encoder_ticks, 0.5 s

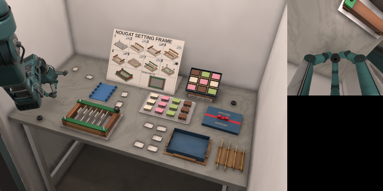R joints -97 22 74 -24 -63 -140, 65 485 87, 0 1 -100, -48 -88 0, 23, tips 0 -18 152, 17 10 152, -18 10 152. Torso joints 845. Base. Camera 381 -724 1012, 10 77 -63, 99 -14 0
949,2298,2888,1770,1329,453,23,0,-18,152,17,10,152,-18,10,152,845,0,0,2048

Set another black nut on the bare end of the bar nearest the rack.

1093,2254,3007,1866,1300,280,8,0,-11,150,9,5,149,-10,5,148,845,0,0,2048
